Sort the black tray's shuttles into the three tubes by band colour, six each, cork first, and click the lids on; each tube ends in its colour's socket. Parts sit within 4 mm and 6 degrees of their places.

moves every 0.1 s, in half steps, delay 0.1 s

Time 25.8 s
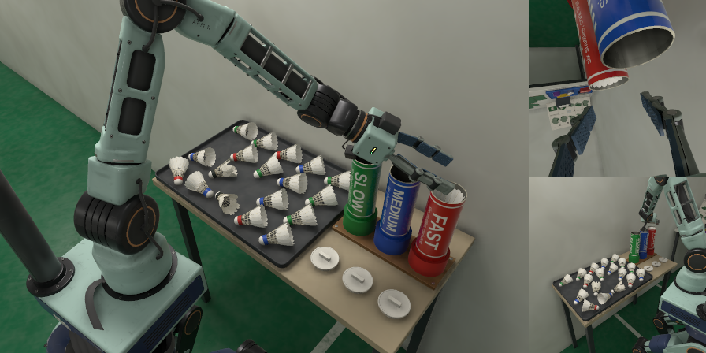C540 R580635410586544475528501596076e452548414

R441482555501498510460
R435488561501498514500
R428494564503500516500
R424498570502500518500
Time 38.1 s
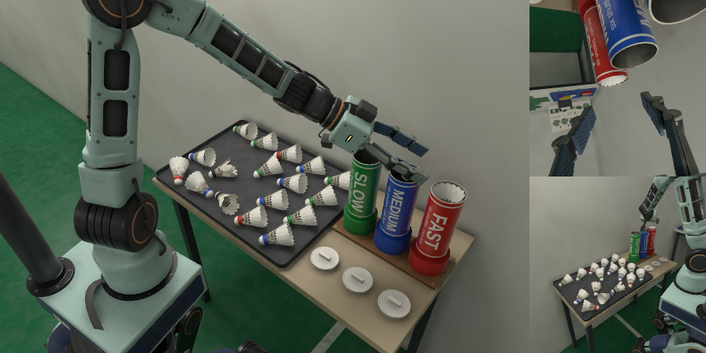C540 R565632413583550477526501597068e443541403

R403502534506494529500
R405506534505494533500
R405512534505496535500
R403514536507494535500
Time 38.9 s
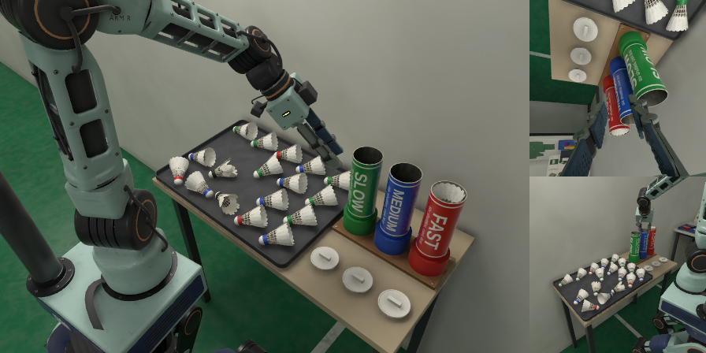C540 R525636427553584490516502599036e435536377

R413528529507494537500
R415530529507494537500
R413532529507494537500
R413536529507494537500
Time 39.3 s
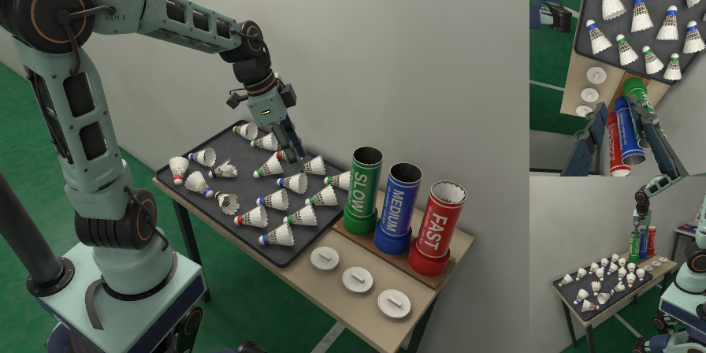C540 R506642433530595496511501599036e434536376

R413544529507494537500
R413550529505494537500
R417556527505494535500
R422562526505494533500
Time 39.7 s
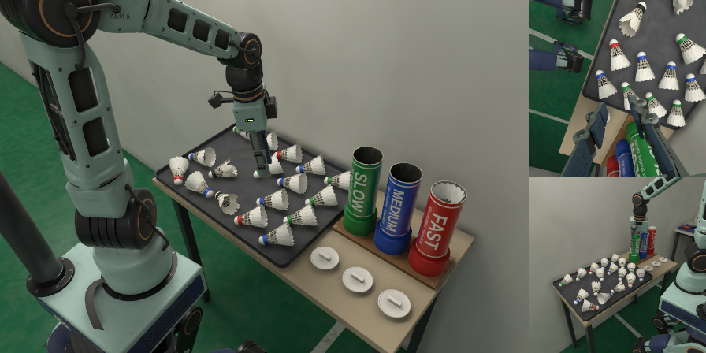C540 R488653439505600501506499600036e435536382

R430572522506494529500
R440578521506496525500e506512575
R454578516504498520500e509516581
R467576511505498514500e516520578
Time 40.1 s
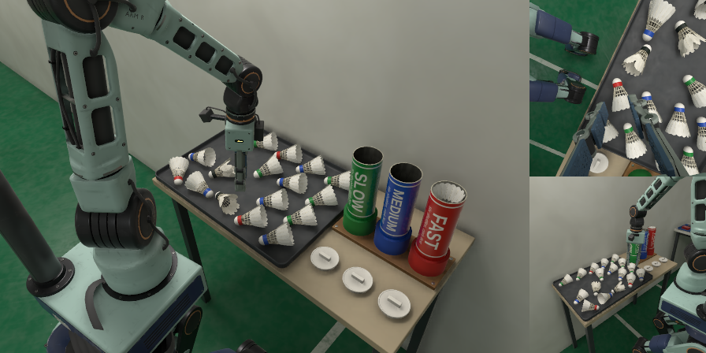C540 R475669444487599504503496600036e437539397

R480572504503498508500
R490564501502500504500
R496552502
R498540500
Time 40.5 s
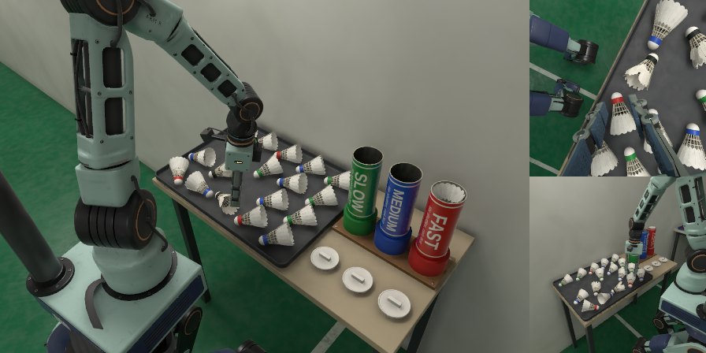C540 R472682445482598505502495600036e441543410

R500526498
R500516498
hold
hold
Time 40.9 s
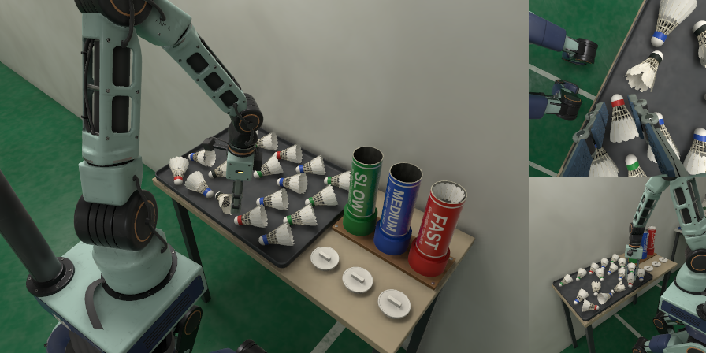C540 R472686444482598505502495600036e442545413

hold
R502504500
R502508500
R502516500
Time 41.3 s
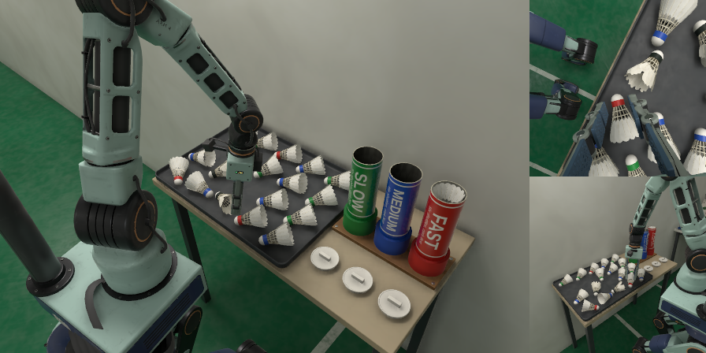C540 R472687444483598505502495600036e443545414

R500522502
R500530500
R500536500
R500538498
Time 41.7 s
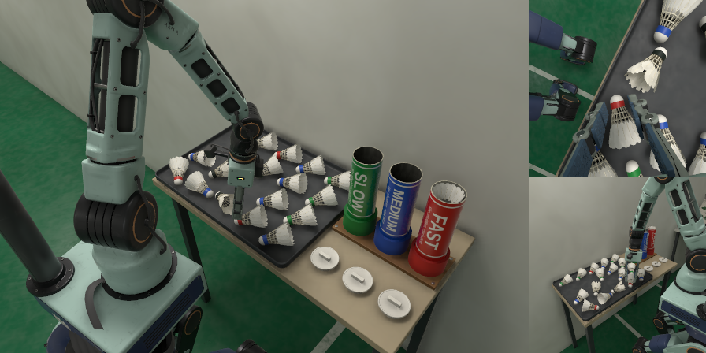C540 R472693444483598505502495600036e446549419

R500538498
R500532500
R500526500
R500516500
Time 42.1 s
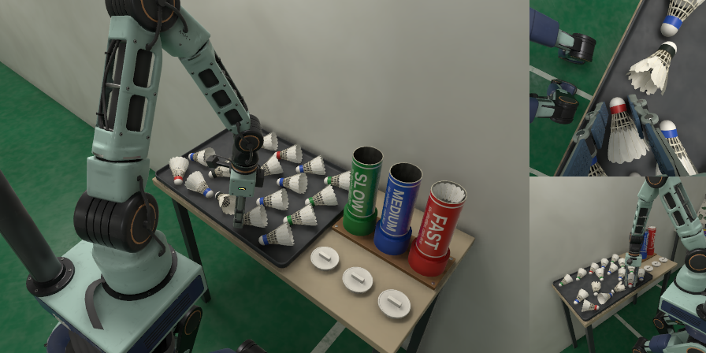C540 R472701444483598505503495600036e450552424

R500510500
hold
R500502500
hold
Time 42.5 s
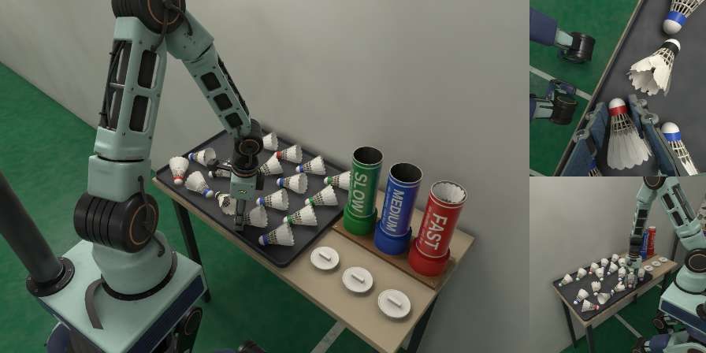C540 R472702444483598506502495600036e451553424

R500500500500500500485
hold
hold
hold
hold
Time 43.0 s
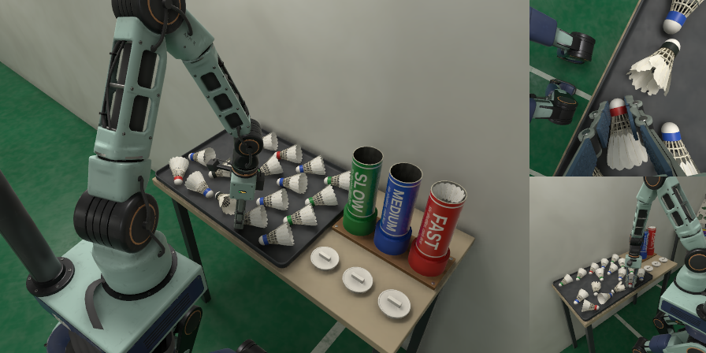C540 R472702444483598506502495600025e451553424

R500500500500500500496
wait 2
R500494500
R500488500
R500476500
R500466500
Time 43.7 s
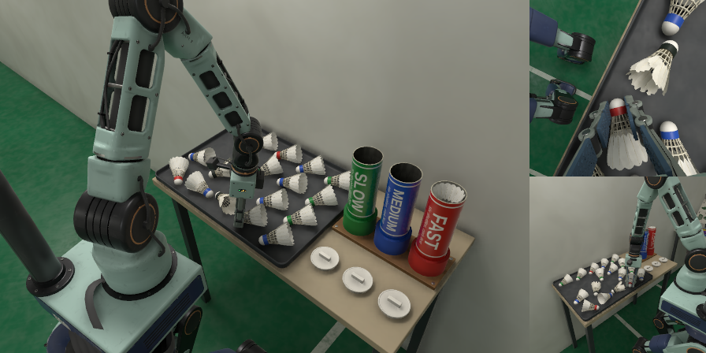C540 R472699444483598506503495600025e449551423

R500454500
R500442500
R504428498498500498500
R510420495498500496500
